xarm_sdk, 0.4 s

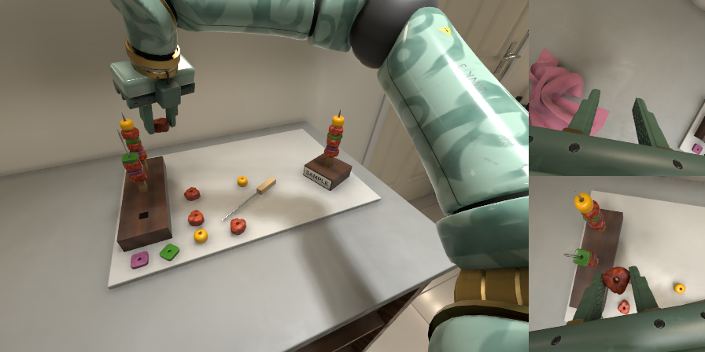R 632 -138 210, 42 6 -91, 14 -99 -1, 32. L 598 325 250, 43 3 -90, 8 -100 1, 44. Base. Head -37 39. Camera 189 -52 402, 62 -47 -62, -61 -80 0
right.set_servo_cartesian([632.1, -137.9, 209.9, -179.7, -24.9, 7.9])
right.set_gripper_position(250)
left.set_servo_cartesian([598.4, 325.3, 250.2, 179.6, -25.6, 5.0])
left.set_gripper_position(337)
base.move(0.0, 0.0, 0.0)
head.move(-37.3, 38.6)

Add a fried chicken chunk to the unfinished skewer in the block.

right.set_servo_cartesian([641.3, -74.4, 228.4, -179.5, -25.2, -0.6])
right.set_gripper_position(190)
left.set_servo_cartesian([598.1, 325.2, 250.4, 179.6, -25.6, 5.0])
